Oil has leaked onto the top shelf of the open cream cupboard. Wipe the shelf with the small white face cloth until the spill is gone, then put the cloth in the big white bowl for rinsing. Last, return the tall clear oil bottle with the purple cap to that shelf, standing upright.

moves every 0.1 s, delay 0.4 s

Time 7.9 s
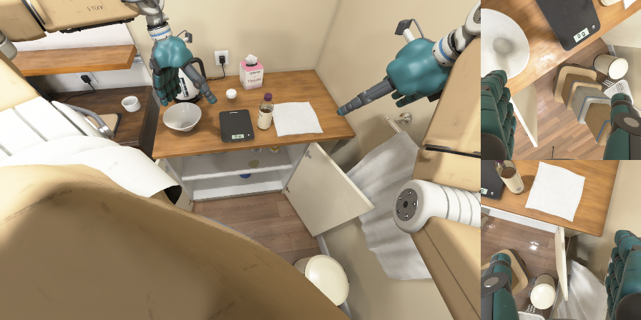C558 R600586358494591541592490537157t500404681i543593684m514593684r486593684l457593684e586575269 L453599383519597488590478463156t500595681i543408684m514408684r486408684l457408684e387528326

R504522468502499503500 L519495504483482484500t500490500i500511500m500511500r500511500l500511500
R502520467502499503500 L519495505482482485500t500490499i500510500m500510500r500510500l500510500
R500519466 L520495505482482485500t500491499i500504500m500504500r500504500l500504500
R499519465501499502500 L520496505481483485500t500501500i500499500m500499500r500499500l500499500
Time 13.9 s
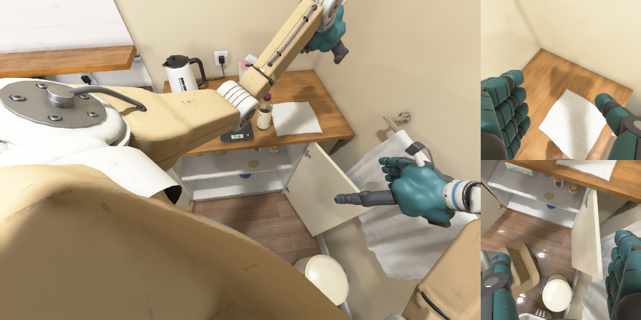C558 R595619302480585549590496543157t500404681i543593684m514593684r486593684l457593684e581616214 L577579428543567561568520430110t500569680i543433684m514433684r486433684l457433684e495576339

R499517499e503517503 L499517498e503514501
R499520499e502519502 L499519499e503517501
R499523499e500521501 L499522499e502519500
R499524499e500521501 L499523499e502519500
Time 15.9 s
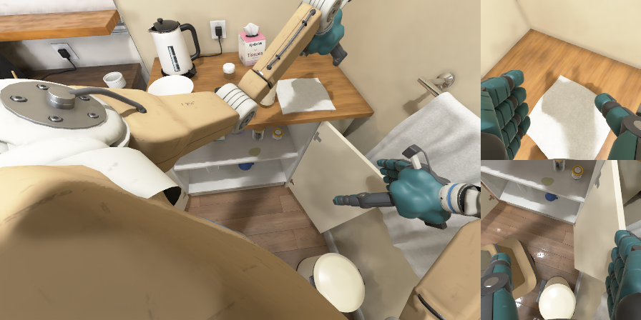C558 R595621302480585549590496543157t500404681i543593684m514593684r486593684l457593684e580615213 L577581428543567561568520430110t500569680i543433684m514433684r486433684l457433684e494576338

R499519499e503520502 L499518498e503518502
R499519499e503520502 L499519498e503518502
R499518499e504519503 L499519499e503518502
R499519499e503519503 L499518499e503518502
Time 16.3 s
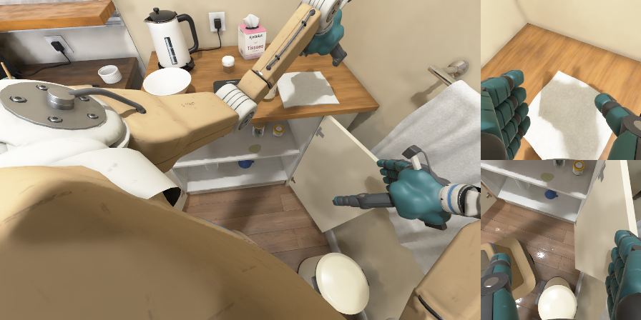C558 R594620301480585549590496543157t500404681i543593684m514593684r486593684l457593684e580615212 L576581427543567561568520430110t500569680i543433684m514433684r486433684l457433684e494576338

R499520500e503520502 L499519499e503518502
R500519500e504519502 L500518499e503518502
R500518499e504519502 L500517499e503517502
R499518499e503519502 L499517499e503518502
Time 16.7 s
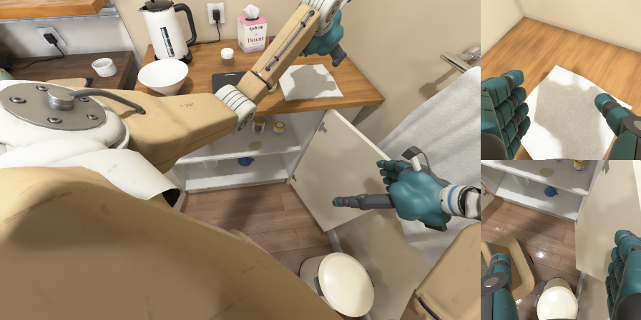C558 R594620301480585549590496543157t500404681i543593684m514593684r486593684l457593684e579616212 L576581426543567561568520430110t500569680i543433684m514433684r486433684l457433684e493577338

R499518499e503519503 L498518499e502518502
R499516499e505518503 L499516499e503517503
R499512499e508517504 L499512499e504515504
R500508500e507513504 L499507499e503510504
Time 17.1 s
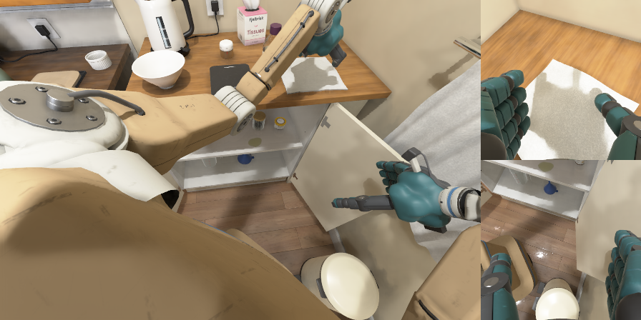C558 R593620300480585549590496543157t500404681i543593684m514593684r486593684l457593684e579616211 L575581426543567561568520430110t500569680i543433684m514433684r486433684l457433684e493577337

R500503500e505506503 L499503499e503504502
hold
hold
L499499499
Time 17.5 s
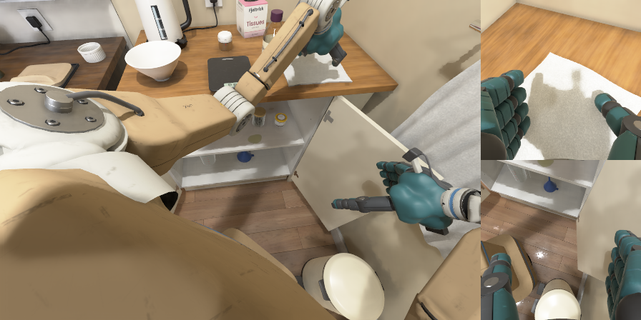C558 R592619299480585549590496543157t500404681i543593684m514593684r486593684l457593684e580616210 L574580424543567561568520430110t500569680i543433684m514433684r486433684l457433684e492577337

hold
hold
L499499499
L499501499
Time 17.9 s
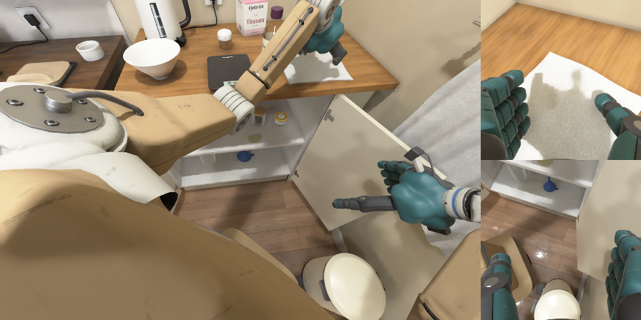C558 R592618299480585549590496543157t500404681i543593684m514593684r486593684l457593684e581616210 L574579424543567561568520430110t500569680i543433684m514433684r486433684l457433684e492578338

L499504499
L499505498
L499504498
L499504499
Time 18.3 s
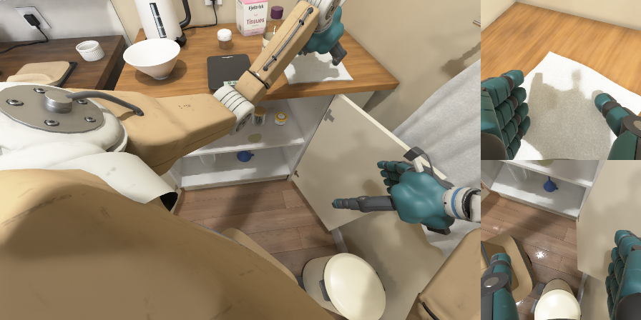C558 R592618299480585549590496543157t500404681i543593684m514593684r486593684l457593684e580616210 L574579424543567561568520430110t500569680i543433684m514433684r486433684l457433684e492578337

L499504499
L499504499
L499504499
L499504499
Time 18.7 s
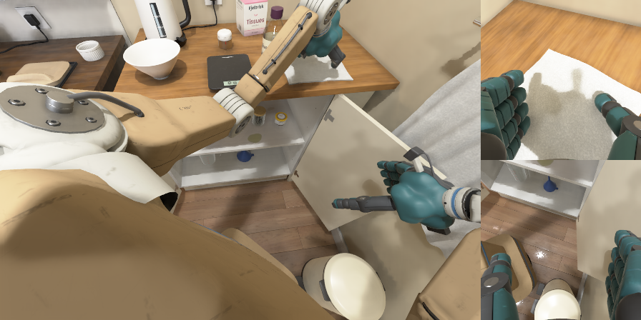C558 R592618299480585549590496543157t500404681i543593684m514593684r486593684l457593684e580616210 L574582424543567561568520430110t500569680i543433684m514433684r486433684l457433684e492579337

L499504499
L499504499
L499504498
L499498499l500501500
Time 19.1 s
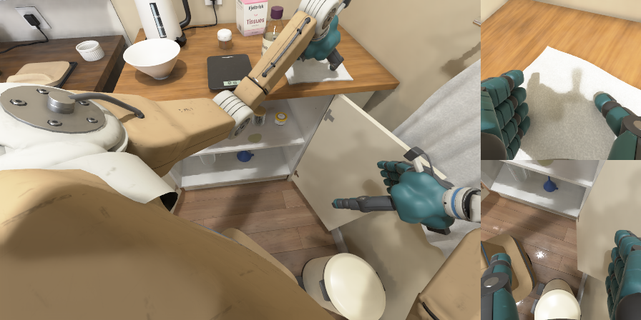C558 R592618299480585549590496543157t500404681i543593684m514593684r486593684l457593684e580616210 L574584424543567561568520430110t500569680i543433684m514433684r486433684l457433684e492581336

hold
Lt500501500
hold
hold
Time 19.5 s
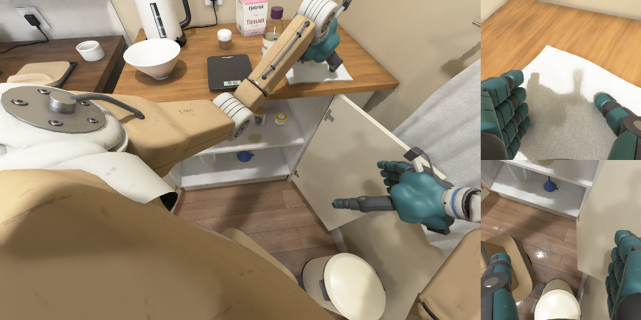C558 R592618299480585549590496543157t500404681i543593684m514593684r486593684l457593684e581616211 L574585425543567561568521430110t500569680i543433684m514433684r486433684l457433684e491582336

hold
L500501499
L500503499
L499505499l500502500
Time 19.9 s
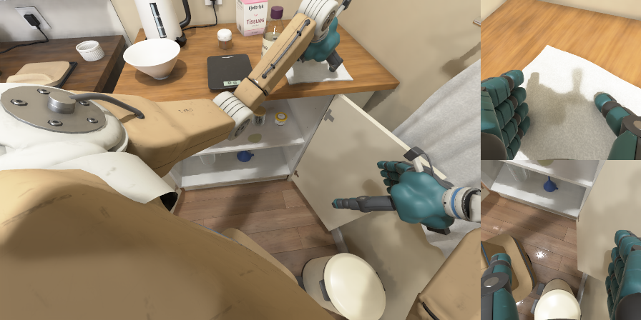C558 R592618299480585549590496543157t500404681i543593684m514593684r486593684l457593684e580616210 L574585424543567561568520430110t500569680i543433684m514433684r486433684l457433684e491581336

L499506499
L499506499
hold
hold
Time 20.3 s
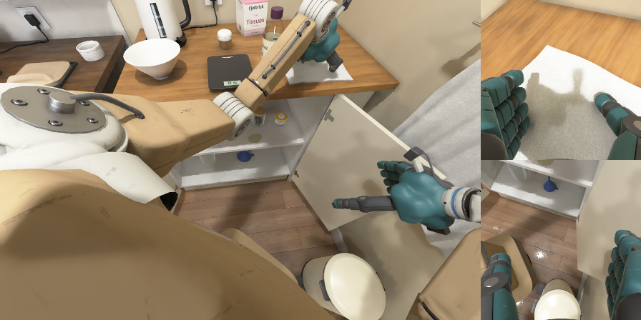C558 R592618299480585549590496543157t500404681i543593684m514593684r486593684l457593684e581616211 L574585425543567561568521430111t500569680i543433684m514433684r486433684l457433684e492581336

L499507499500501501500t500494500i500505500m500505500r500505500l500506500
L499507499500502501500t500489500i500511500m500511500r500511500l500511500
L499508499500502502500t500488500i500512500m500512500r500512500l500512500
L499508499501502503500t500487500i500512500m500512500r500512500l500499500
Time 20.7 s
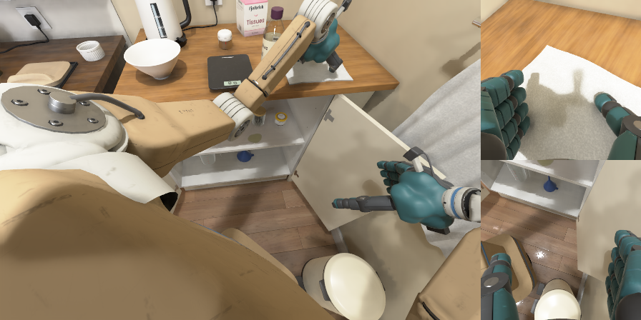C558 R593618299480585549590496543157t500404681i543593684m514593684r486593684l457593684e581616211 L574585425543566561568521430110t500569680i543433684m514433684r486433684l457433684e492582336

L499508498501502503500t500487500i500512500m500512500r500512500l500495500
L498509499501503503500t500487500i500512500m500512500r500512500
L497509500501503503500t500487500i500512500m500512500r500512500
L497509500502503504500t500488501i500512500m500512500r500512500
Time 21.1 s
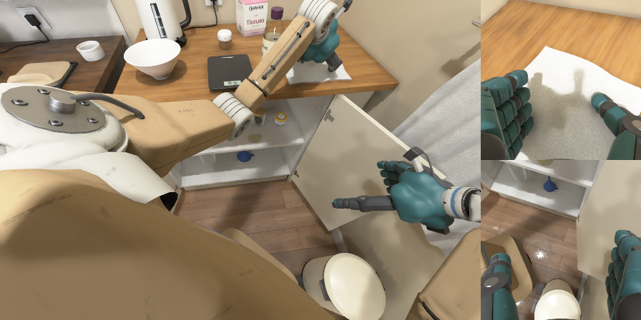C558 R593618299480585549590496543157t500404681i543593684m514593684r486593684l457593684e581616211 L575585425543566561566523429095t500562680i543441683m514441683r486441683l457441683e492582336

L498510499502503505500t500488501i500512500m500512500r500512500
L498510499502504505500t500488501i500512500m500512500r500512500
L497511501503504506500t500488500i500512499m500512499r500512499
L496512501503504506500t500488500i500512499m500512499r500512499
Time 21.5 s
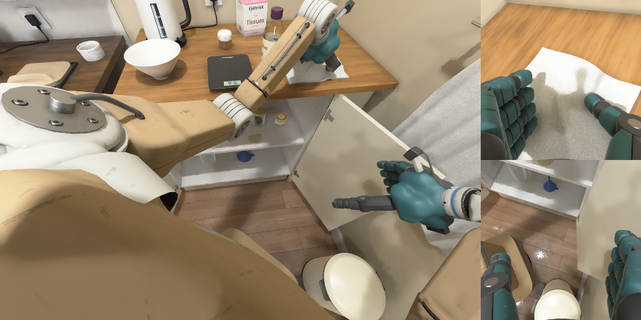C557 R593618299480585549590496543157t500404681i543593684m514593684r486593684l457593684e581616211 L575586424544566561562527426077t500550680i543447684m514447684r486447684l457447684e492582336

L496512501503505507500t500488500i500512499m500512499r500512499
L496512501504505508500t500489500i500512499m500512499r500512499
L496511501503504507500t500489501i500512500m500512500r500512500
L496510501503503506500t500491501i500513500m500513500r500513500
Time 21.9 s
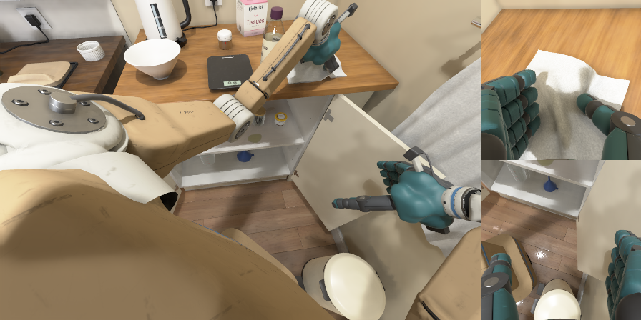C557 R593618299480585549590496543157t500404681i543593684m514593684r486593684l457593684e581616212 L576586424544566561556533424059t500537680i543452684m514452684r486452684l457452684e492582336

L496509501502503505500t500498501i500513499m500513499r500513499
L496508500501503504500t500498501i500513499m500513499r500513499
L497507500501502503500i500514499m500514499r500514499
L497507500501502503500
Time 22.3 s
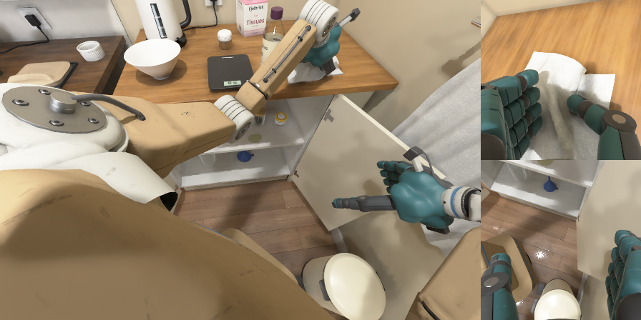C557 R593619299480585549590496543157t500404681i543593684m514593684r486593684l457593684e581616212 L576587423544566561548540422040t500522679i543456684m514456684r486456684l457456684e492583335

L497506500501503503500i500514499m500514499r500514499
L498506499501503503500i500514499m500514499r500514499
L498506499501503504500i500514499m500514499r500514499
L498506499501503504500i500514499m500514499r500514499
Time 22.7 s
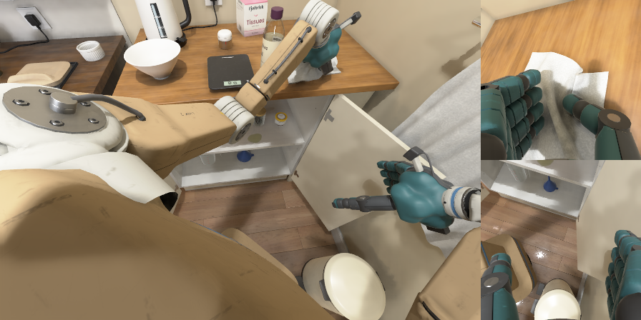C558 R593618299480585549590496543157t500404681i543593684m514593684r486593684l457593684e581616211 L576588423543566561543545422031t500516679i543460684m514460684r486460684l457460684e492583334

L497506499502503503500i500515499m500515499r500515499
L497505499502503504500i500515499m500515499r500515499
L497505499502504504500i500515499m500515499r500515499
L498505499501504504500i500516499m500516499r500516499
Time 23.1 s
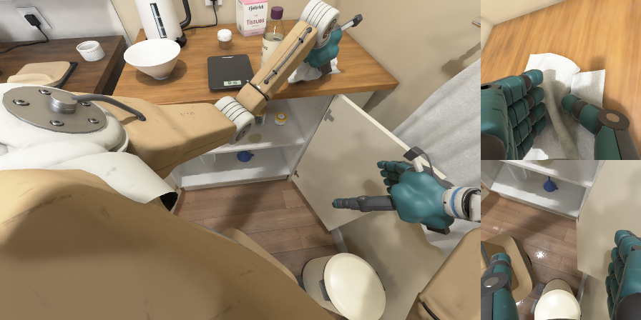C558 R593618299480585549590496543157t500404681i543593684m514593684r486593684l457593684e581616211 L576588423543566561536549421026t500515678i543463685m514463685r486463685l457463685e493583334

Li500516498m500516498r500516498
L497505500i500517498m500517498r500517498
L497505500500500501500i500513498m500513498r500513498l500473499
Lt500497499i500508497m500508497r500508497l500508497
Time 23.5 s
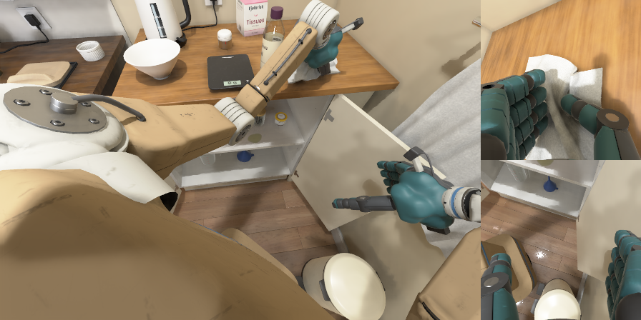C558 R592618299480585549590496543157t500404681i543593684m514593684r486593684l457593684e580616211 L576588422544566561530554421022t500514678i543466685m514466685r486466685l457466685e492584334

Lt500490496i500511496m500511496r500511496l500511496
Lt500485493i500512496m500512496r500512496l500512496
hold
Lt500491496i500507498m500507498r500507498
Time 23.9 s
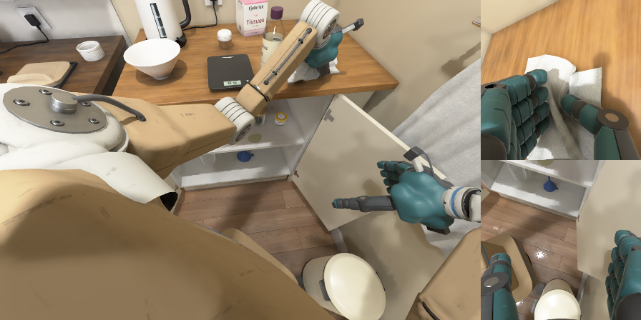C558 R592618299480585549590496543157t500404681i543593684m514593684r486593684l457593684e580616211 L576588422543566561528555421019t500513678i543469685m514469685r486469685l457469685e492584334

Li500506499m500506499r500506499l500506499
hold
Li500506499m500506499r500506499
Lt500495498l500506498
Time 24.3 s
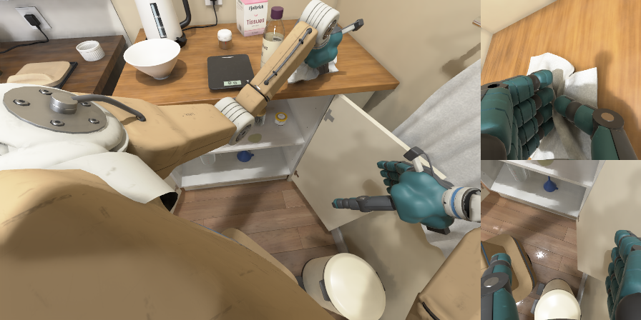C558 R592618299480585549590496543157t500404681i543593684m514593684r486593684l457593684e581616211 L576588423543566562527556422000t500503674i543478682m514478682r486478682l457478682e493584334

L499499498t500494498i500506498m500506498r500506498
L499478497499500500500
L499458496501500500500i500506498m500506498r500506498l500506498
L498449492501500499500
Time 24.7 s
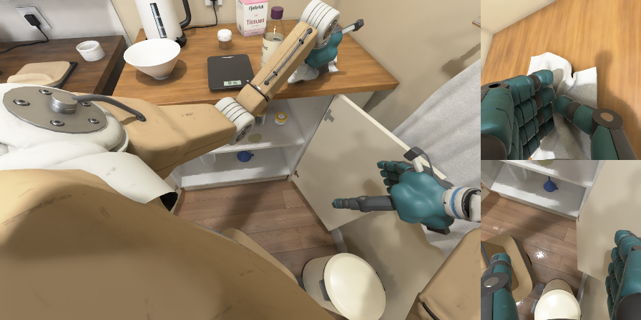C558 R593618299480585549590496543157t500404681i543593684m514593684r486593684l457593684e581616211 L576588423543566562527556422000t500503674i543478682m514478682r486478682l457478682e493584334

L496458484500500498500
L494467471500501497500m500506499r500506499
L491475459500502496500i500506499
L489479453500502496500
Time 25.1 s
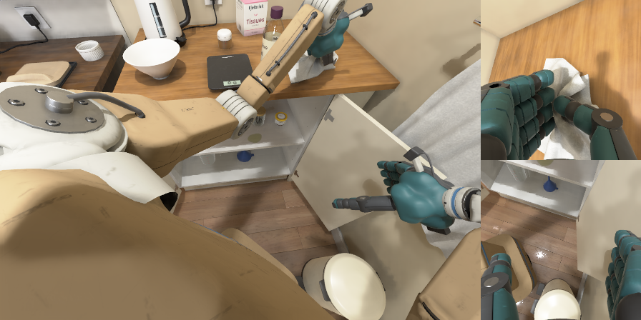C558 R592618299480585549590496543157t500404681i543593684m514593684r486593684l457593684e580616210 L576576421542566562527557422000t500502674i543479682m514479682r486479682l457479682e494580335

L487483451499502497500t500493497r500506498l500506498
L485487451499502497500i500506498m500506498
L483492451499502497500t500492497r500506498
L481499452499502497500
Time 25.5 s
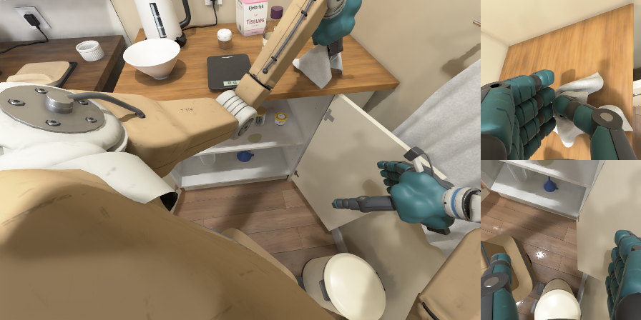C558 R592618299480585549590496543157t500404681i543593684m514593684r486593684l457593684e580616210 L573563407547563562528556422000t500503675i543480682m514480682r486480682l457480682e494580335

L479507454498502498500
L477517458497502497500i500507498m500507498r500507498l500506498
L476526464497502497500
L475535472497502497500
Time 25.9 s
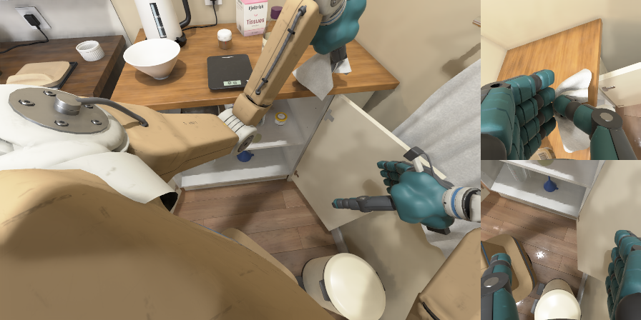C558 R592618299480585549590497543157t500404681i543593684m514593684r486593684l457593684e581616211 L566558386552560561529554421000t500503675i543480683m514480683r486480683l457480683e494588328

L475540478497501497500
L475544482497501497500l500507498
L476544484497502497500t500491496
L476544486498502497500
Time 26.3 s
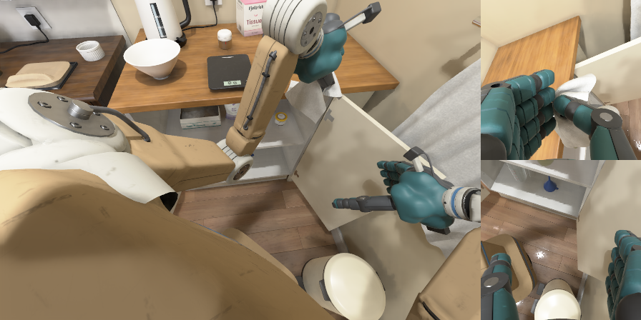C558 R592618299480585549590497543157t500404681i543593684m514593684r486593684l457593684e581616211 L557567368557559557529551419000t500503675i543480683m514480683r486480683l457480683e492602314

L476545488r500507498
L476545490
L476545493
L476545498501499501500i500507498m500507498
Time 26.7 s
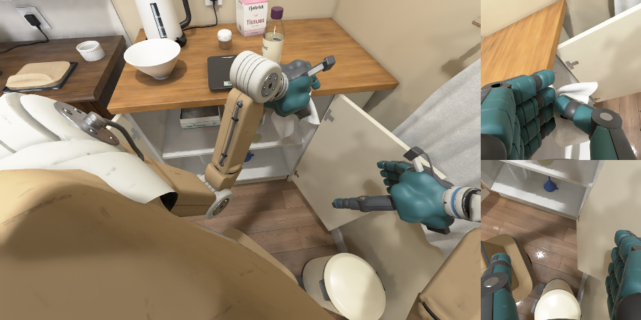C558 R593618299480585549590497543157t500404681i543593684m514593684r486593684l457593684e581616211 L546587361562558554529547416000t500503675i543480683m514480683r486480683l457480683e478616294

L477546502503498503500
L478545508503497505500
L479544513503496507500
L479542518504495508500
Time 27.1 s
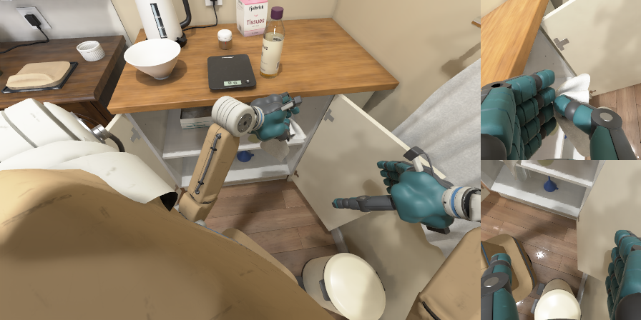C557 R593618299480585549590497543157t500404681i543593684m514593684r486593684l457593684e581616211 L536608357562558553529546416000t500503675i543481683m514481683r486480683l457481683e460623273

L479540522504494508500
L480537526504494508500
L480536529503494508500
L481535530503493508500
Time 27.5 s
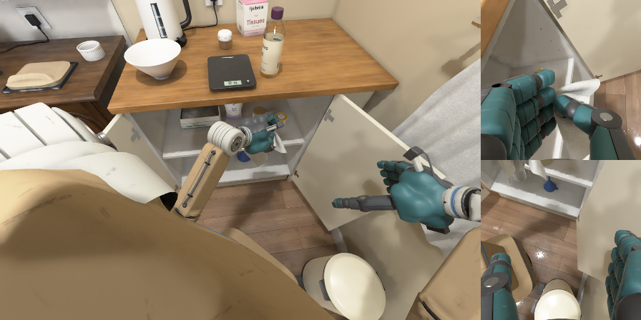C557 R593618299480585549590496543157t500404681i543593684m514593684r486593684l457593684e581616211 L527629362555560559529552420000t500503675i543481683m514481683r486481683l457481683e448623262

L482533531503493508500
L482532533502493507500
L482532533502493507500
L482532533502493507500
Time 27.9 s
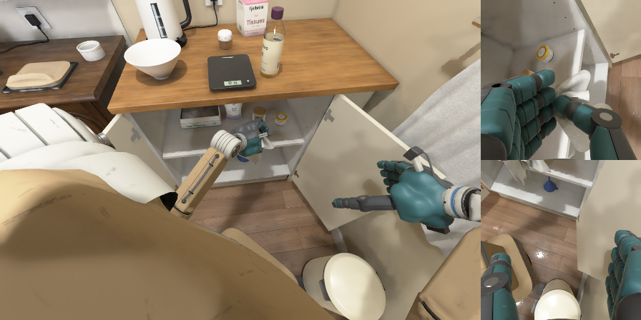C558 R593618299480585549590496543157t500404681i543593684m514593684r486593684l457593684e581616211 L517646374542563565529559425000t500503675i543481683m514481683r486481683l457481683e441623265

L484531532501494507500
L488527528501496505500
L493523523501497503500t500491496
L496522519
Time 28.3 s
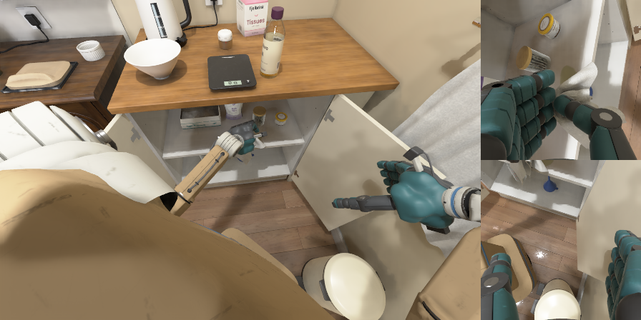C558 R593618299480585549590496543157t500404681i543593684m514593684r486593684l457593684e581616211 L509662389529565571529564429000t500503675i543481683m514481683r486481683l457481683e439622275

L499517515
L500508507
hold
hold
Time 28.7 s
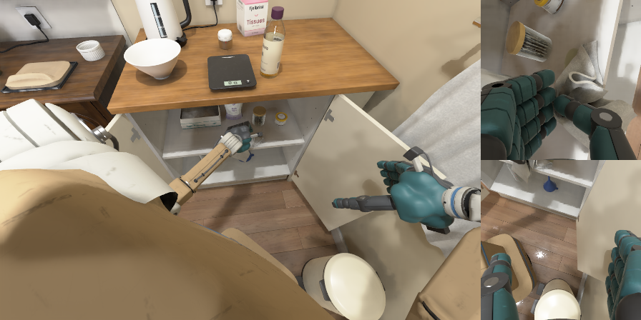C558 R593618299480585549590496543157t500404681i543593684m514593684r486593684l457593684e581616211 L504675401521566572529567431000t500503675i543481683m514481683r486480683l457481683e441621285

hold
hold
hold
L501498501
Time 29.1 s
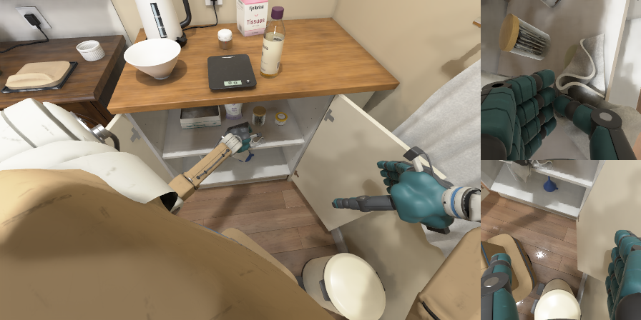C558 R593618299480585549590496543157t500404681i543593684m514593684r486593684l457593684e581616211 L503679404521566573529567431000t500502675i543481683m514481683r486480683l457481683e442621288

L502499502
L502499502
hold
hold
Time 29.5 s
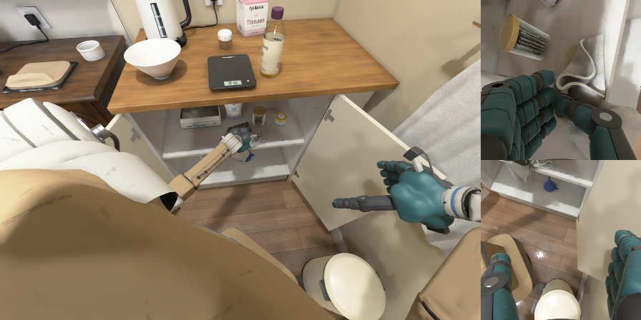C558 R593618299480585549590496543157t500404681i543593684m514593684r486593684l457593684e581616211 L503679404521566573529567431000t500502675i543481683m514481683r486480683l457481683e442621289

hold
L500498499
hold
L500500499
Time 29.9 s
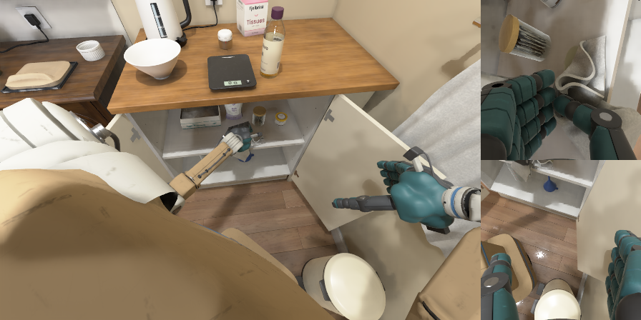C558 R593618299480585549590496543157t500404681i543593684m514593684r486593684l457593684e581616211 L504679405521566573529567431000t500502675i543481683m514481683r486480683l457481683e443621289

L500503499
L500504499
L500504499
L509504501r500508497
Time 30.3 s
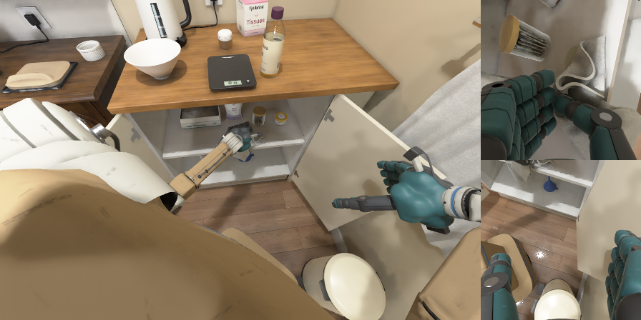C558 R593618299480585549590496543157t500404681i543593684m514593684r486593684l457593684e581616211 L504679405521566573529567431000t500502675i543481683m514481683r486480683l457481683e443621289

L522502502
L531501503500500499500
L533501503
L534501503500500500500
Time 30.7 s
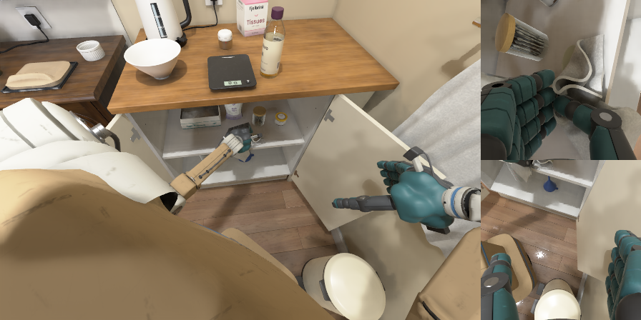C558 R593618299480585549590496543157t500404681i543593684m514593684r486593684l457593684e581616211 L504681405521566573529567432000t500502675i543481683m514481683r486480683l457481683e444621290

L534501503
L534501503
L533501503
L528501506
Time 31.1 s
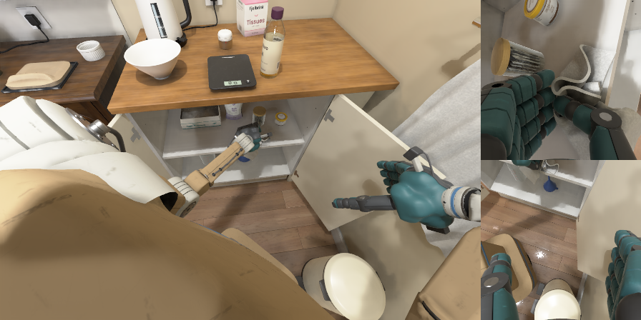C558 R593618299480585549590496543157t500404681i543593684m514593684r486593684l457593684e581616211 L517682407521565573529567431000t500502675i543481683m514481683r486480683l457481683e453620293

L521501511
L508502515
L494501517
L479502511
